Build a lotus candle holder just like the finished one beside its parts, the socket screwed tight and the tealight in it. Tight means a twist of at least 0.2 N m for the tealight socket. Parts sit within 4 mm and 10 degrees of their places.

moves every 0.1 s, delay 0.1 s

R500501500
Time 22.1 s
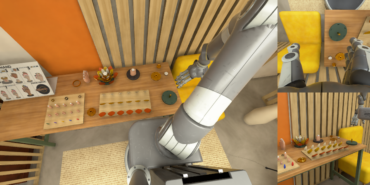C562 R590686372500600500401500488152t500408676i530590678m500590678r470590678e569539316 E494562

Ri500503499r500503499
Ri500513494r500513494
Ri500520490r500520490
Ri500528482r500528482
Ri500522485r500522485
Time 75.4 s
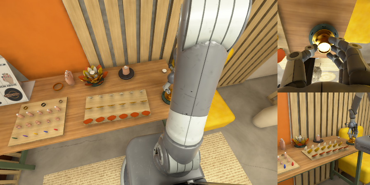C556 R556670369503600494600497507039t500469676i530522676m500532679r470522676e530530310 E490556

R501502502500555500500
R501501502500554500500
R501501502500554500500
R502502501500555500500
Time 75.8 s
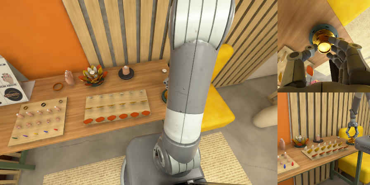C556 R556670370498600493571497430039t500470676i530522676m500533679r470522676e526532312 E490556

R502502501500555500500
R502502500500555500500
R502502500500555500500
R501501500500554500500
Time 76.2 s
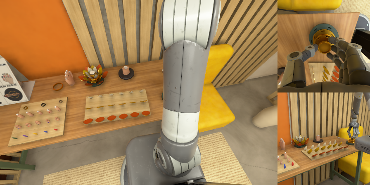C556 R556670370493600497494497400039t500470676i530522676m500533679r470522676e522533313 E490556

R501501500500554500500
R501502499500551500500
R501502500500531500500
R500501500500510500500
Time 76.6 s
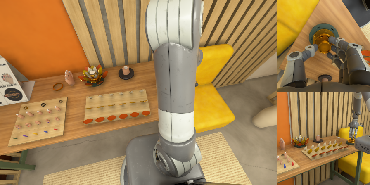C556 R557670370493600502432497427039t500470676i530522676m500533679r470522676e516534313 E490556

Rt500508498m500488496
hold
Rt500506498m500490497
Rt500502500m500496500
Rt500499500i500501500m500500501r500501500
Rt500498500i500502500m500502500r500502500
R500502500t500496500i500504500m500503500r500504500
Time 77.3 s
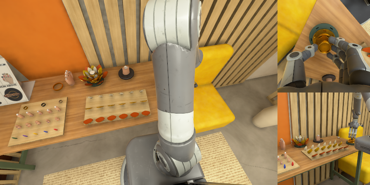C556 R557670370493600502431497428043t500469676i530523676m500535679r470522676e516534313 E490556

Rt500496500i500505500m500504500r500505500
Rt500493500i500510501m500506500r500511501
Ri500510501m500502499r500510501
Ri500508501m500499499r500508501
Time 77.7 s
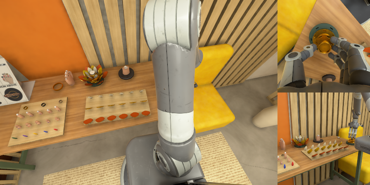C556 R557670370493600502431497428053t500463676i530532677m500539679r470532677e516534313 E490556

Rr500505501
R500501500500496499500m500498500
R499500500500476496500
R498500499499455493500
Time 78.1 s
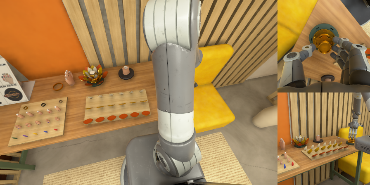C556 R557670370495600501444499417052t500461676i530536678m500537678r470536678e516534312 E490556

R498500499500447495500
R499501500500445498500
R501501500500445499500
R500501500500446500500
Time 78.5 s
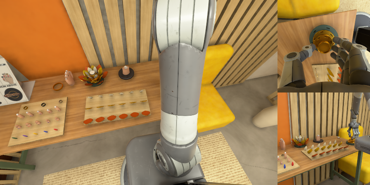C556 R556670370500600500524500403052t500461676i530536678m500537678r470536678e521531310 E490556

R500501500500446501500
R500501500500447500500
R500501500500448500500
R499501500500448500500
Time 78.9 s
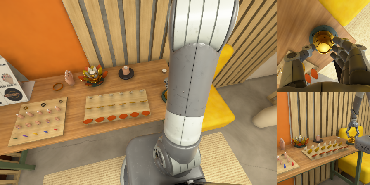C556 R556669370500600500588500452052t500461676i530536678m500537678r470536678e528530308 E490556

R500501500500448500500
R501501500500449500500
R500501500500464501500
R500501500500486501500
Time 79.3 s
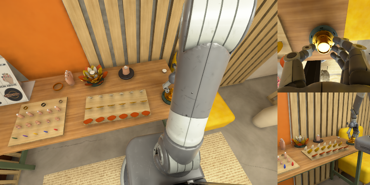C556 R556669370500600500598500521052t500461676i530536678m500537678r470536678e532529307 E490556

R500501500500498500500
hold
R500501500500500500500
R500501500500484500500
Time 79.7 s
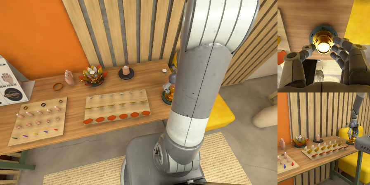C556 R556669370500600500597500524052t500461676i530536678m500537678r470536678e532529307 E490556

R500501500500462500500
R500502500500450500500
R500502500500448500500
R500501499500448500500
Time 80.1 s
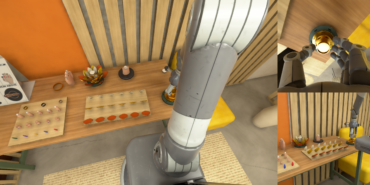C556 R556670370500600500560500580052t500461676i530536678m500537678r470536678e535529306 E490556

R501501499500448500500
R501501500500448500500
R500501501500449500500
R500501500500450500500
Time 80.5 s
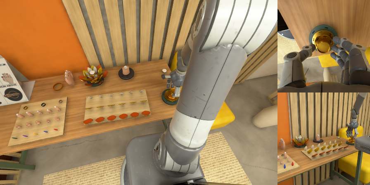C556 R556670370500600500484500599052t500461676i530536678m500537678r470536678e539529305 E490556

R500501500500450500500
R500501500500450500500
R500501500500451500500
R500501500500451500500
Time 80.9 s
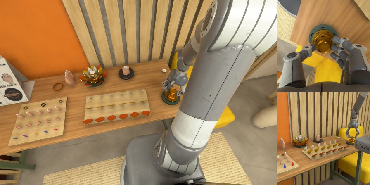C556 R556669370500600500420500559052t500461676i530536678m500537678r470536678e543529304 E490556

R500501500500450500500
R500502500500450500500
R500502500500450500500
R501501500500449499500
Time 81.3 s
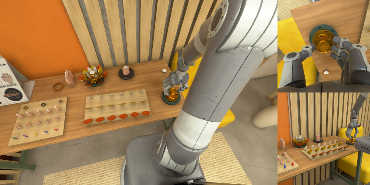C556 R556670370500600500401500485052t500461676i530536678m500537678r470536678e546529303 E490556

R500501500500460500500t500506500i500492501m500495500r500495500
R500501500500481500500i500491501
R500501500i500495500m500495500r500495500
Rt500506500i500496500m500499500r500495500
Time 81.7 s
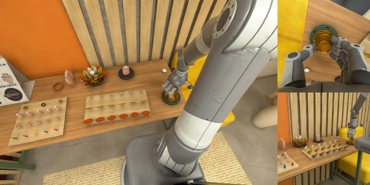C556 R556670370500600500413500450044t500466676i530529678m500533678r470532678e548529303 E490556

R500501500t500506500r500495500
Rt500502500i500499500m500499500r500501500
Rt500504498i500498499m500496499r500500499
Rt500507497i500497498m500493498r500499499
Rt500510497i500496499m500493498r500496499
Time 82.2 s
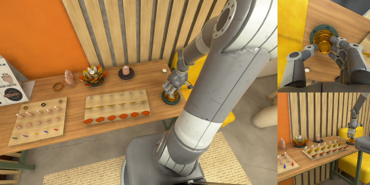C556 R556670370500600500413500451041t500468676i530526677m500533678r470529677e548529303 E490556

hold
R500501500500512500500m500493499
R499501500500534500500i500498500m500492499r500498500
R499501499500548500500t500509498m500491499
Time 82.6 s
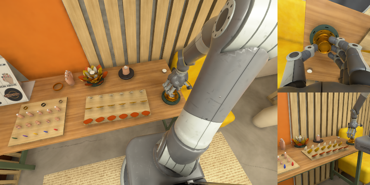C556 R557670370500600500404500473040t500470676i530523677m500533678r470526677e547529303 E490556

R499501499500551500500m500491498
R499501500500551500500
R498501500500550500500
R498501500500550500500
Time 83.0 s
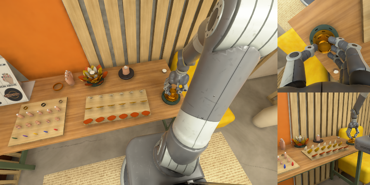C556 R557670369500600500413500549040t500469676i530522677m500532678r470525677e543529304 E490556

R499501501500551500500
R499501501500551500500
R499501501500550500500
R499501502500550500500
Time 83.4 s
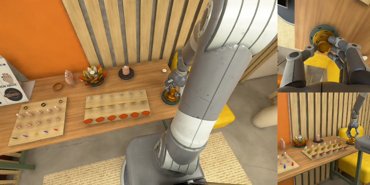C556 R557670369500600500472500596040t500469676i530522677m500532678r470525677e540529305 E490556

R499501502500551500500
R499501502501552500500
R499501502501553500500
R500501502500553500500
